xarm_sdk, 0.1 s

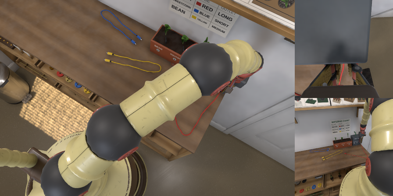R 677 -295 63, 2 0 -100, 1 -100 0, 13. Base. Camera 140 -157 986, 31 15 -94, 53 -85 4
arm.set_servo_cartesian([677.2, -294.7, 63.0, -179.8, -1.2, 0.7])
arm.set_gripper_position(81)
base.move(0.0, 0.0, 0.0)

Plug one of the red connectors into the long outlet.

arm.set_servo_cartesian([685.6, -295.2, 65.2, -179.9, -2.2, 1.0])
arm.set_gripper_position(1)
base.move(0.1, 0.0, 0.0)
